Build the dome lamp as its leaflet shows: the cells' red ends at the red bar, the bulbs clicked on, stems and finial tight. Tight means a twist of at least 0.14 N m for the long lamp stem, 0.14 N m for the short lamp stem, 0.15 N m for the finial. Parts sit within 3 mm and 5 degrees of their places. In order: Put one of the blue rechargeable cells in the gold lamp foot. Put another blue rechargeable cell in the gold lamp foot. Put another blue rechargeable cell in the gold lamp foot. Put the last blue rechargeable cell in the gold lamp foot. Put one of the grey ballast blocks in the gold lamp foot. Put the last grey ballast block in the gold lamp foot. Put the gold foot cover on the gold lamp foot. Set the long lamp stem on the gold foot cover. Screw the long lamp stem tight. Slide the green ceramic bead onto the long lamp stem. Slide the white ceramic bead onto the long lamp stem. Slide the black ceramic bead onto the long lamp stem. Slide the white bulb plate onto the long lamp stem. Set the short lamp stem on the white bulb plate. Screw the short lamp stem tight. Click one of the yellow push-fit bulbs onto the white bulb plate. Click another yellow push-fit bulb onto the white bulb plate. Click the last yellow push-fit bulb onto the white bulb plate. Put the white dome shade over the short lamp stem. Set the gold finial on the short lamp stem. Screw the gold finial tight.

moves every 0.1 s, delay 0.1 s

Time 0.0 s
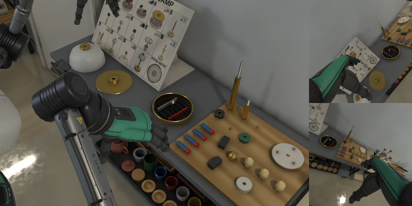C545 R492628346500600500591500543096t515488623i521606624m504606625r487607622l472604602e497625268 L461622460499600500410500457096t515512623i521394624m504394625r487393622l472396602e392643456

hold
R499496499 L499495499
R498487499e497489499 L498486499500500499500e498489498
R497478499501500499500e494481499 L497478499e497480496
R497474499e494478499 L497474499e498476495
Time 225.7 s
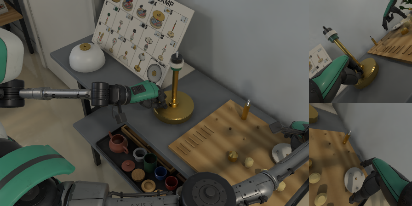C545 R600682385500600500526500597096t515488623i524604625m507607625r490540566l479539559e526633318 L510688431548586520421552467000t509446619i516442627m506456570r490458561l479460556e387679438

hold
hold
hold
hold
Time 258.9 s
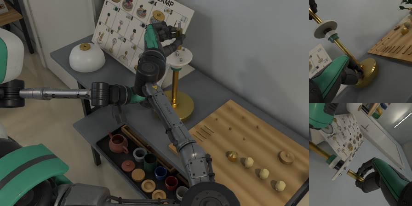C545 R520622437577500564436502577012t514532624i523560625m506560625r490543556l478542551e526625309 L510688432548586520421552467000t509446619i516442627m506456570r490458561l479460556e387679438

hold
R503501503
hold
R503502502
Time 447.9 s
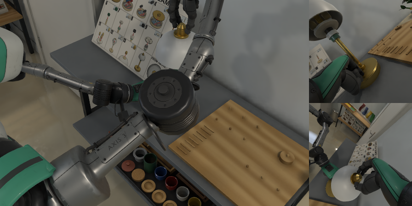C545 R523615437501600501438500578028t515525625i524568625m507567626r490539565l479540559e509601353 L511688433548586520421552467000t521456580i517449625m506456575r490460566l477461560e390658450

hold
hold
R502502502
R502502503
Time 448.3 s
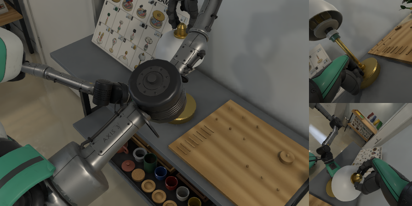C545 R523615437501600501430500571028t515525625i524568625m507567626r490540566l479540559e506601357 L511688433548586520421552467000t521456580i517449625m506456575r490460566l477461560e390658450

hold
hold
Rt500503500i500497500m500496500
R502502502500502501500t500506500i500495500m500494500
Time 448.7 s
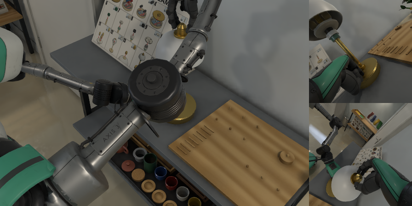C545 R522615438501600501430500571027t515525625i524568625m507567626r490540566l479540559e506601358 L511688433548586520421552467000t521456580i517449625m506456575r490460566l477461560e390658450

R502502502500504501500i500495500
R503502502500506500500t500502500i500494500
R503502502500511500500t500506498i499497499m500496498
R503502502500517500500t502518494i498492497m499490495r500500498l500500499
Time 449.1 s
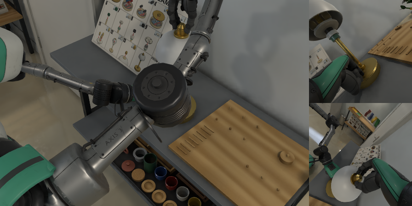C545 R522615438501600501436500576021t515528625i524563626m507563626r490540566l479540559e508601355 L511688433548586520421552467000t521456580i517449625m506456575r490460566l477461560e390658450

R503502501500524500500t503529489i498488495m499486493r500500497l500500497e515495470
R503502501501530501500t504531488i498486495m499484493l501500497
R502501501501532501500i498486495r500500497
R502501502501533500500r500500497l501501498e503488476
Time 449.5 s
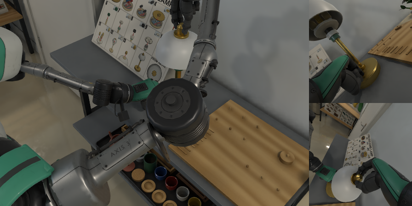C545 R522615437501600500475500597017t515531624i524562625m507563625r490540562l479540556e515599340 L511688433548586520421552467000t521456580i517449625m506456575r490460566l477461560e390658450

R502501502500533500500l500500498
R502501501500530500500t503526490i498488496m499486494r500500497l500500498
R503501502501519500500t502522492i498490497m499487495l500500498
Rt503525491i498488496m499486494r500501497l500501498
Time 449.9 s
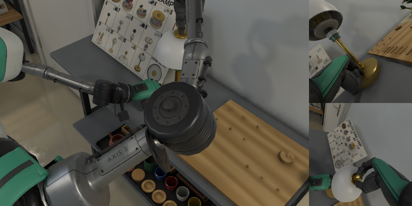C545 R522615437501600501514499599017t515531624i524562625m507563625r490540560l479540554e514594335 L511688433548586520421552467000t521456580i517449625m506456575r490460566l477461560e390658450

Rt503523491i498489496m499487494l500501498
Rt502520493i498490497m499488495l500501498
Rt503523491i498489496m499486494r499501499
Rt503522492m499487494r499501499l500501499
R503501501t503525491i498488496m499486494
R503500501t503528489i497487495m499485493r500501499
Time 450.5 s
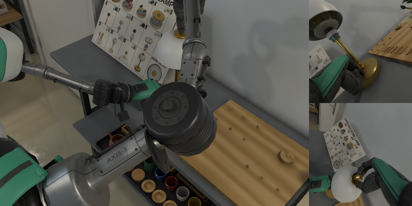C545 R522615438501600501516499599017t515530624i524562625m506563625r490542557l478542551e514594334 L511688433548586520421552467000t521456580i517449625m506456575r490460566l477461560e390658450

Rt503529488i497486495m499484493r500502499
hold
hold
R502500501500522501500e492485498
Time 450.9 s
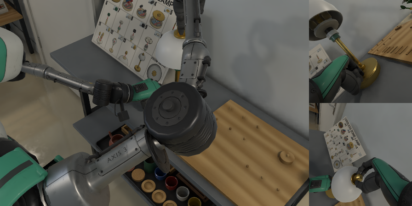C545 R522615437501600501516499599017t515531624i524562625m506563625r490543556l478542551e514594334 L511688433548586520421552467000t521456580i517449625m506456575r490460566l477461560e390658450

R502500501500543501500
R502500501500550500500t503526490i498487495m500485493
R502500501500548499500t503521492i498489496m500487494e476478518
R502500501500530499500t505524491i497488495m500486493
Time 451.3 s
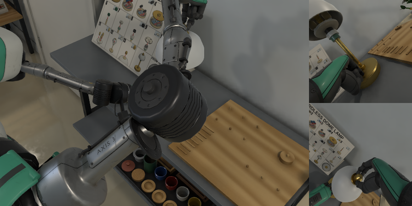C545 R522615437501600501574499567016t512531624i525562625m506563626r490543556l478542551e506584337 L511688433548586520421552467000t521456580i517449625m506456575r490460566l477461560e390658450

R503499501500511500500t507526490i497487495m499485493
Rt508528489i496486495m499483492
Rt509528489
R503499501500502500500
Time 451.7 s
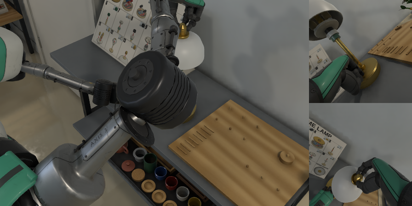C545 R522615438501600501580499559016t511532624i524562625m506563625r490543556l478542551e505583339 L511688433548586520421552467000t521456580i517449625m506456575r490460566l477461560e390658450

R503499501500509500500
R503499501500517500500
R502499501500521500500
R502499501500521501500t510528488e485494516
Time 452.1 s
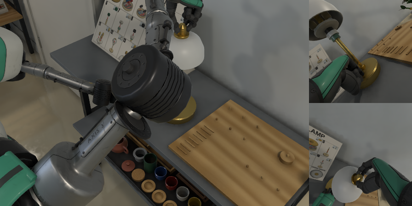C545 R522616438501600501591499541016t511531624i524561625m506563625r490543556l478542551e501582343 L511688433548586519421552468000t521456580i517449625m506456575r490460566l477461560e390658450

R502499500500513501500
R502499500500505500500
Rt513529489
Li501505498
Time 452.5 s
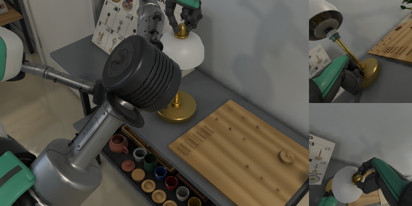C545 R521616438501600501595499531016t510532623i524561625m506563626r490543556l478542551e499580345 L511688433548586519421552468000t521456580i517449625m506456575r490460566l477461560e390658450

R502501501500500500500 Li501505498
Li501505498
Rt513529488 Li501505498
Li501505498
Rt512525490i497488495m499485493 Li501505498
R502500500499500501500t505511497i499495498m500494497 L499517502
R503499500t499500500i500501500m501500500 L498514501
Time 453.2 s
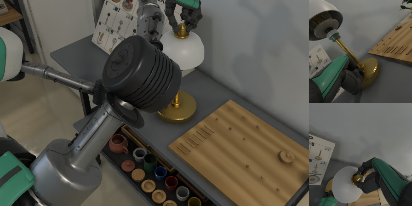C545 R521616438502600502595498531016t512531624i524561625m505563625r490543556l478542551e499580345 L511688433548586519421552467000t521456580i517449625m506456575r490460566l477461560e390658450

R503499500499499501500t500499500i500501500m501501500 L496507500
R502499500t500499500i500502500m500502500 L493498499
R501495499t500500499i500502500m499503500 L486489495499500504500
R500490498t500498499i500504500m500505500 L478480491499500504500
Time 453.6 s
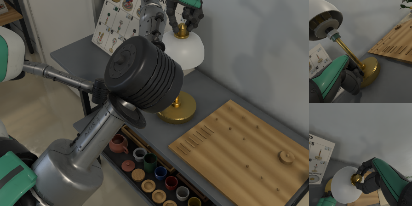C545 R522615438501600501595499532022t511527625i524564625m506565625r490543556l478542551e499580345 L509687433545587519419549467000t521456580i518454624m506456575r490460566l477461560e388656451

R502485491500498500500t502492499i500510500m500509500r500499502l500499501 L471477488499500504500i500501500e485485509
R505484481499496500500t503489500i499511500m500510500r500498506l501498505 L465478486498500505500i499497501e482485510
R509488468500492500500t503492501r500498504l500498504 L465481485498500505500i500498501e482487508
R513495458500488501500r500498506l501498506 L469484486498500504500i499497501e485490506
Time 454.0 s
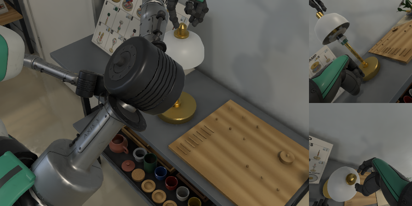C545 R524609432501600500593499536040t513519624i524574625m506574625r490542559l478540554e502579336 L495677427540590517417543465000t521456580i518454624m506456575r490460566l477461560e381651455

R515498452500486501500r500499505e526513448 L478489490499500504500
R516500450499486501500t501500500r500499505l501499504e526521448 L486494493
R516501453499487500500r500500502e522524452 L493496497
R514501458499487500500r500500501l500500501e517526460 L497498499
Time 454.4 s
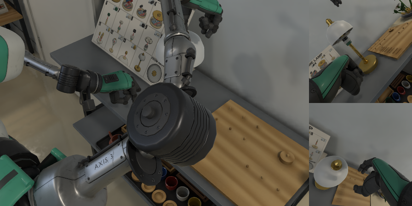C545 R531608411501600501584499554044t515517625i523576625m506576626r490540565l479539559e513586313 L487673423536592516415540465000t521456580i517452625m506456575r490460566l477461560e377648456

R510501469499490501500e511522472
R507501480499494501500
R503500490499497500500
hold
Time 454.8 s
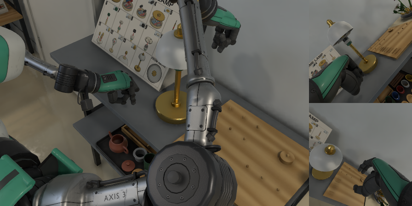C545 R535608399500600501577499564044t515517624i523576625m506576626r490540566l479539559e516593305 L486673423536592516415540465000t521456580i517452625m506456575r490460566l477461560e377648456

hold
hold
hold
hold
hold
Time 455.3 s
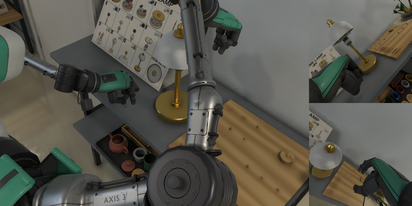C545 R535608399501600500576499565044t515517624i523576625m506576626r490540566l479539559e516593304 L486673423536592516415539465000t521456580i517452625m506456575r490460566l477461560e378648456

R498499499
R497499498
hold
hold
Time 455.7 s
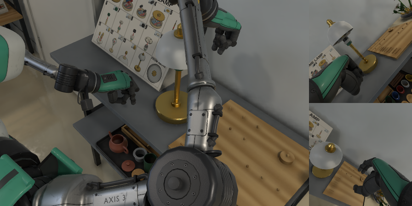C545 R534608398501600500576499565044t515517624i523576625m506576626r490540566l479539559e516593304 L486673423536592516415539465000t521456580i517452625m506456575r490460566l477461560e378648456

hold
hold
hold
R500500500
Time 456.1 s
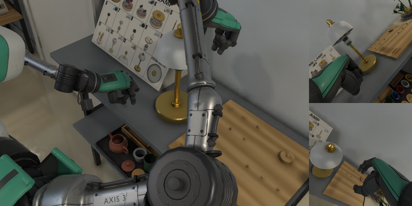C545 R534608398501600500576499565044t515517624i523576625m506576626r490540566l479539559e516593304 L486673423536592516415539465000t521456580i517452625m506456575r490460566l477461560e378648456

hold
hold
hold
hold
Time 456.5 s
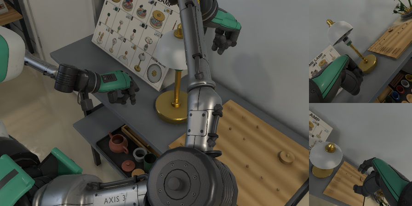C545 R534608398501600500576499565044t515517624i523576625m506576626r490540566l479539559e516593304 L486673423536592516415539465000t521456580i517452625m506456575r490460566l477461560e378648456

done
